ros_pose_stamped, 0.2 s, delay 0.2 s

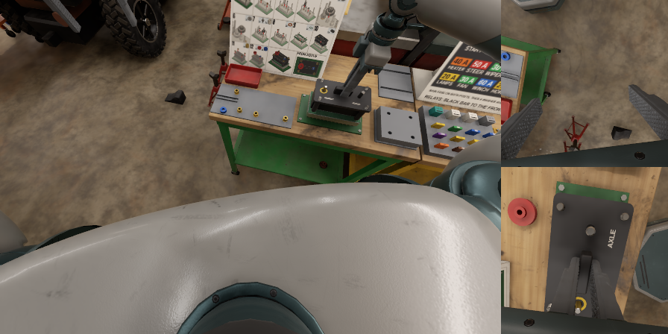R 493 -408 116, 0 0 -100, -91 41 0, 16. L 657 267 294, 0 0 -100, 0 100 0, 128. Head -10 69. Camera 111 -11 554, 35 -6 -93, -17 -98 0
right_pose: {position: {x: 0.4929, y: -0.4075, z: 0.1161}, orientation: {x: 0.545, y: -0.839, z: -0.001, w: 0.000}}
right_gripper: {position: 0.0158}
left_pose: {position: {x: 0.6572, y: 0.2666, z: 0.2942}, orientation: {x: 0.000, y: -1.000, z: -0.001, w: 0.001}}
left_gripper: {position: 0.1280}
head: {pan: -0.176, tilt: 1.201}

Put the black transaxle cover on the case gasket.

right_pose: {position: {x: 0.4933, y: -0.4073, z: 0.1154}, orientation: {x: 0.545, y: -0.839, z: 0.000, w: 0.000}}
right_gripper: {position: 0.0003}
left_pose: {position: {x: 0.6569, y: 0.2668, z: 0.2944}, orientation: {x: 0.000, y: -1.000, z: -0.001, w: 0.001}}
